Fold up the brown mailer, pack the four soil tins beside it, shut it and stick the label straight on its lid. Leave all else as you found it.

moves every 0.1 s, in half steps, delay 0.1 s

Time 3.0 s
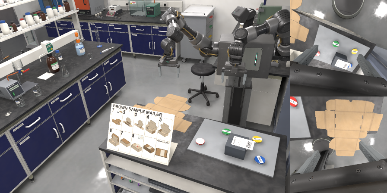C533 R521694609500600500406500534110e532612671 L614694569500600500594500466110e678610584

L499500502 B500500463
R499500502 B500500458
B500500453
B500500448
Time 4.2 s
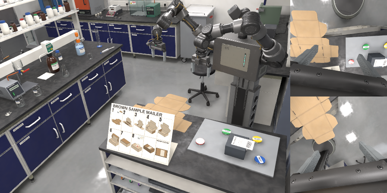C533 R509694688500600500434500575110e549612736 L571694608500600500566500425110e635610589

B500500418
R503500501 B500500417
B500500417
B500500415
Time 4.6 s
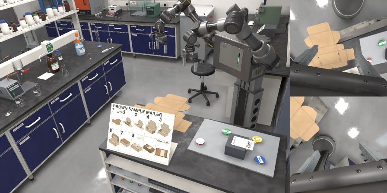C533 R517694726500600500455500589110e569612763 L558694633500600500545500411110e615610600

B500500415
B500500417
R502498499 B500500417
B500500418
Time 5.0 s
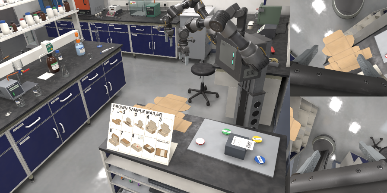C533 R537694762500600500479500598110e596612785 L552694662500600500521500402110e599610615

B500500420
B500500423
B500500426
B500500428
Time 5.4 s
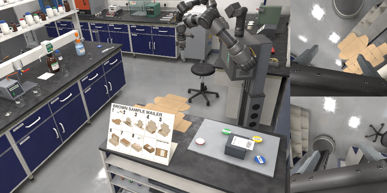C533 R563694791500600500503500600110e626612799 L553694690500600500497500400110e587610633

B500500432
B500500436
B500500439
R499500497 B500500444
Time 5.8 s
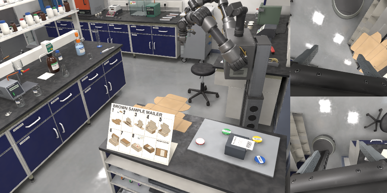C533 R591694810500600500525500597110e654612804 L560694714500600500476500403110e581610651

B500500449
B500500454
R498498499 B500500460
L499500498 B500500465
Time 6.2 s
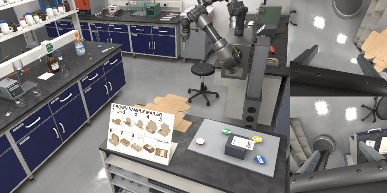C533 R614694820500600500540500592110e675612805 L568694730500600500460500408110e579610665

B500500470
R498500498 B500500475
L498500498 B500500482
R496498497 B500500488
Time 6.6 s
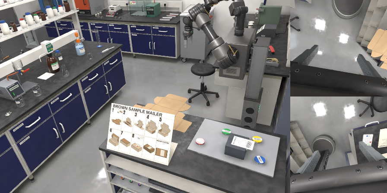C533 R628694825500600500548500588110e687612803 L574694739500600500452500412110e578610673

R496498497 B500500494
B503500499
B510500500
L496500500 B520500500
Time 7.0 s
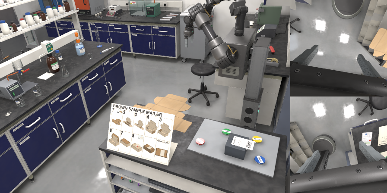C533 R631694825500600500550500586110e690612803 L575694741500600500450500414110e578610675

B531500501
B541500501
L491504505 B549500500
B555500500
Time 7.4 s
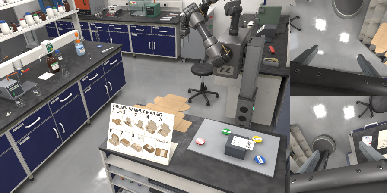C533 R621694832500600500550500586110e679612809 L565693747500600500450500414110e567610681

B560500500
B564500500
B566500500
B566500500
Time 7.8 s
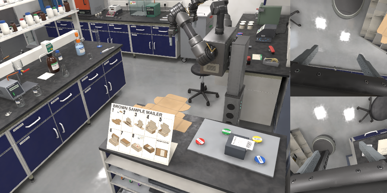C533 R598694845500600500550500586110e656612822 L542694760500600500450500414110e544610694

B566500500
B563500500
B558500500
B552500500
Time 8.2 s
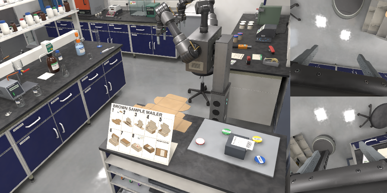C533 R572694860500600500550500586110e631612837 L516694775500600500450500414110e519610709

B545500500
B536500500
B527500500
B517500500
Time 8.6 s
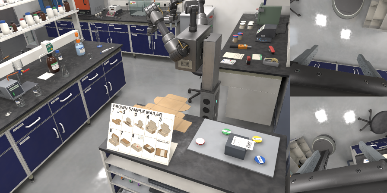C533 R554695870500600500550500586110e614612847 L498694786500600500450500414110e502610719

hold
B501500503
B499500510
B500500518
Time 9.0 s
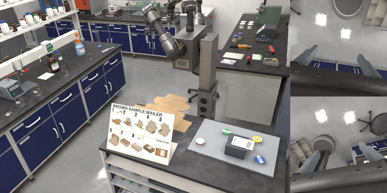C533 R550694872500600500550500587110e609612849 L495694788500600500450500413110e498610721

B500500525
R492502501 L492502499 B500500531
R494500499 B500500537
B500500543
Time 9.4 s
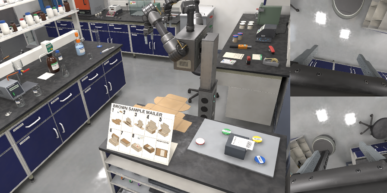C533 R539694869500600500544500590110e600612851 L490694781500600500456500410110e498610715

B500500550
B500500555
B500500560
R496500499 L496502499 B500500565
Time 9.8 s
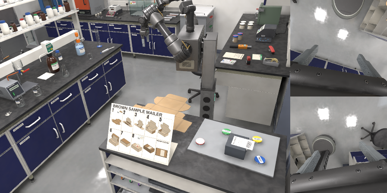C533 R517694860500600500530500595110e580612851 L482694765500600500470500405110e499610701

L499500497 B500500569
B500500573
L502498496 B500500576
B500500579
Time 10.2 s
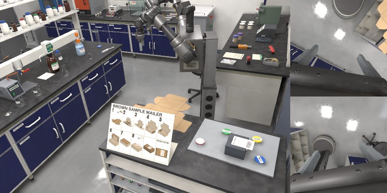C533 R489694843500600500509500600110e552612847 L474694743500600500491500400110e505610684

R500500497 B500500581
B500500582
B500500583
B500500583
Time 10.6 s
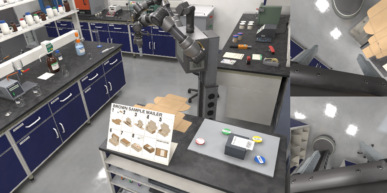C533 R461694815500600500485500599110e521612835 L471694714500600500516500401110e515610665

B500500583
B500500581
B500500581
B500500578
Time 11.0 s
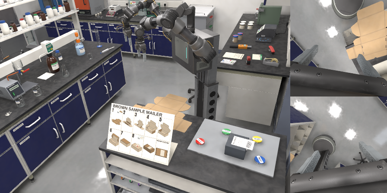C533 R440694780500600500460500592110e494612814 L476694685500600500540500408110e531610649

B500500575
B500500571
B500500568
B500500563
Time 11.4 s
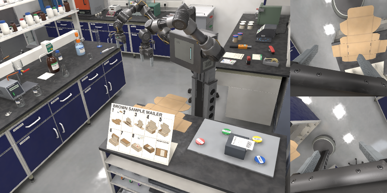C533 R430694745500600500440500580110e474612790 L486694661500600500560500420110e549610638

B500500558
R500500502 B500500553
B500500546
R500500504 L500500502 B500500541
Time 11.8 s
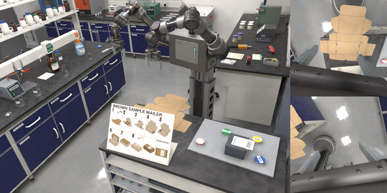C533 R428694716500600500426500568110e462612769 L498694644500600500574500432110e564610632

B500500535
B500500528
L498500502 B500500521
R500498502 B500500514
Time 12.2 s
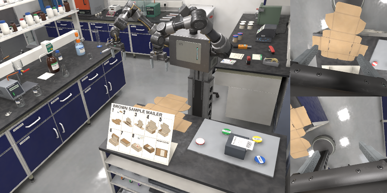C533 R429694699500600500419500559110e458612755 L507694635500600500581500441110e573610630

R500500504 B500500507
R500500504
hold
hold
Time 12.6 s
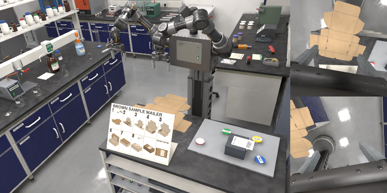C533 R429694695500600500418500557110e457612752 L509694633500600500582500443110e575610630

hold
hold
E509502
E533505
E565511
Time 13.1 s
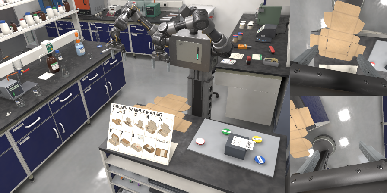C533 R429694695500600500418500557110e457612752 L509694633500600500582500443110e575610630

E598516
E621520
E631521
E626521
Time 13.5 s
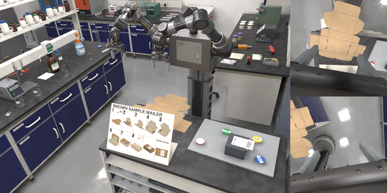C533 R429694696500600500418500557110e457612752 L509694633500600500582500443110e575610630

E607518
E576512
hold
hold
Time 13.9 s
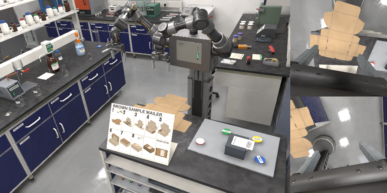C533 R429694695500600500418500557110e457612752 L509694633500600500582500443110e575610630

hold
hold
hold
hold
hold
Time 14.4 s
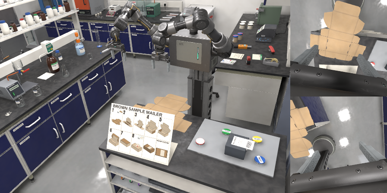C533 R429694695500600500418500557110e457612752 L509694633500600500582500443110e575610630

L502502499500496500500
L501504497500492500495
L500508493500486500500
L500512490503480501493
L502514489503472501500
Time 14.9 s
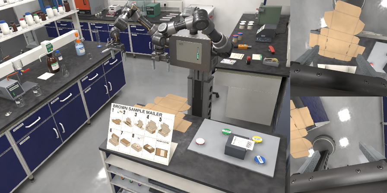C533 R429694696500600500418500557110e457612752 L509695632500600500585500447105e575611630

L504516488503468501495
L501518487503468501500
L501518487503468501495
L501518487501468502500
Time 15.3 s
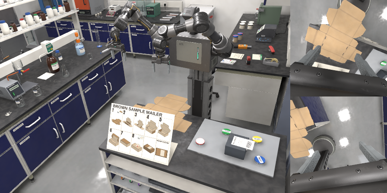C533 R429694695500600500418500557110e457612752 L509698630500600502594501467095e575614625

L503518486501468502495
L503518486502468499500
L503518486502468499496
L501518487503468501500
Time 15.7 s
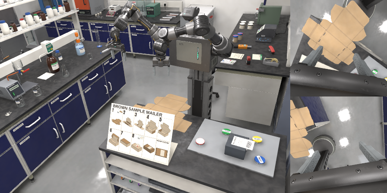C533 R429694695500600500418500557110e457612752 L510702627499600503599502490085e575618620

L501518487503468501494
L500516486501468502500
L500518486501468502496
L503518486503468501500
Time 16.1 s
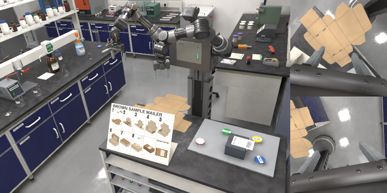C533 R429694695500600500418500557110e457612752 L510706624498600504599502513075e574621615

L503518486503466501495
L500516486503466501500
L501518487503468501495
L501518487503470501500
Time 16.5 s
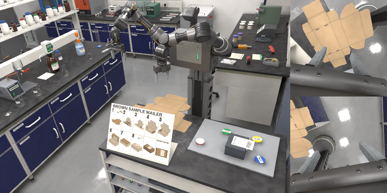C533 R429694695500600500418500557110e457612752 L510709621496600505593502537066e575625611

L502518489502468499496
L501518487502468499500
L501520484504468499495
L501520484504468499500
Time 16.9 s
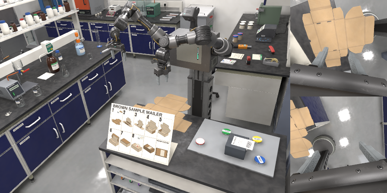C533 R429694695500600500418500557110e457612752 L510713619495600506582501557057e575629607

L501520487504468499496
L501520487506468498500
L501520487506468498496
L501522487505468497500
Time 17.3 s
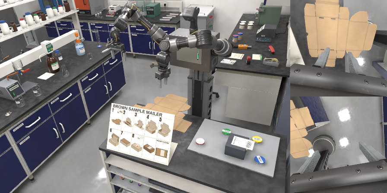C533 R429694695500600500418500557110e457612752 L510717616494599509567497574048e575634603

L501522487505468497496
L500522486506468498500
L500522486506468498496
L501524487508468497500
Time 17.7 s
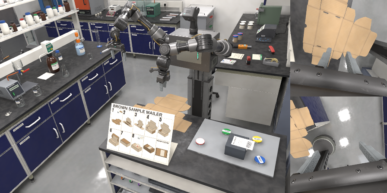C533 R429694696500600500418500557110e457612752 L510722613494599511548493587040e576639599

L501522487508468497496
L501524487508468497500
L500524486509470496497
L501524487509470496500
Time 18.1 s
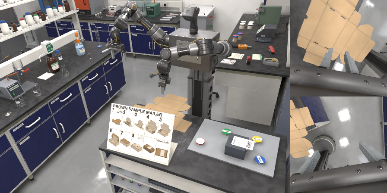C533 R429694695500600500418500557110e457612752 L510727610493599515526487596032e576645596

L501524487511470498496
L500524486511468498500
L498526487509470496497
L499524488509470496500
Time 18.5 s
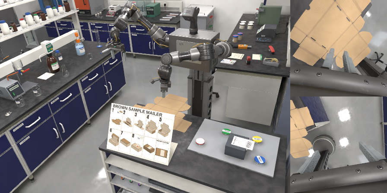C533 R429694695500600500418500557110e457612752 L510732608491597521504479598025e577651592

L499524488511470498496
L499524488511470498500
L498526487511470495497
L500526486511468495500
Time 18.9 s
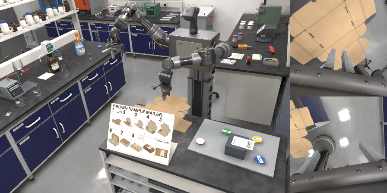C533 R429694696500600500418500557110e457612752 L509737605489596526483472595018e579658589

L498524487511468498497
L498526487511470498500
L498526487511470498497
L498528487509470496500
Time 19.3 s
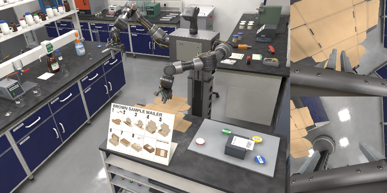C533 R429694695500600500418500557110e457612752 L509742602485594531461466586012e580664586

L498528487509470496500
L497530488512470497500
L498532487512470497497
L498534487509470496500
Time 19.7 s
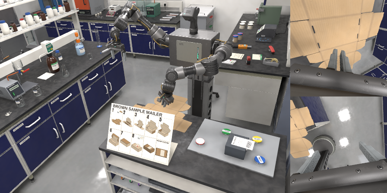C533 R429694695500600500418500557110e457612752 L508748600481592534443461572009e582672584

L497538488509470496495
L494552492508472497500
L493562493506478498500
L493564497504488499500
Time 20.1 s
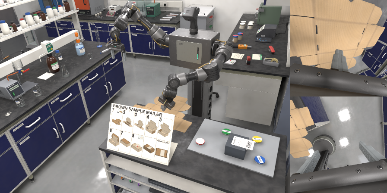C533 R429694695500600500418500557110e457612752 L508757597476590536428459556000e584680583

L492556503
L495544503
L497530502
L498514501
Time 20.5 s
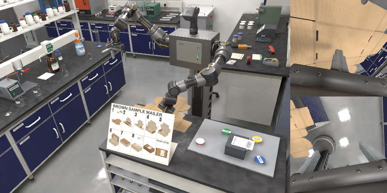C533 R429694695500600500418500557110e457612752 L506769597475589537425458551000e582688584

hold
hold
hold
L500500500
L500504500
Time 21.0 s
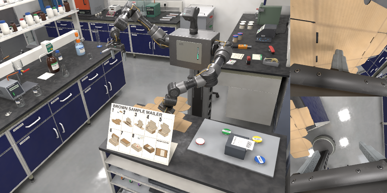C533 R429694695500600500418500557110e457612752 L506771597474589537425458551000e582689585

L500506500
L501508502
L501506502
L498506501
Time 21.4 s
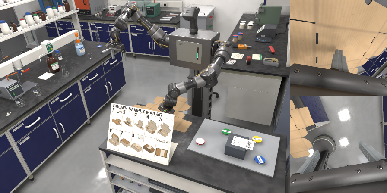C533 R429694695500600500418500557110e457612752 L506772597475589537425458551000e582690585

L498506501
L500508500
L500508500
L500506500
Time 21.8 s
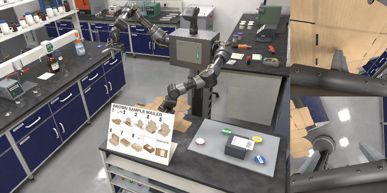C533 R429694695500600500418500557110e457612752 L506774597475590537425458551000e581691585

L500506500
L500506500
L500508500
L500508500
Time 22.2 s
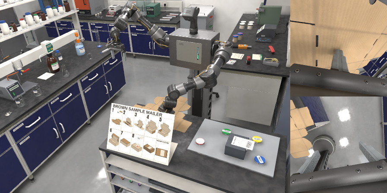C533 R429694695500600500418500557110e457612752 L506775598474589537425458551000e581692585

L500508500
L500500500
hold
hold
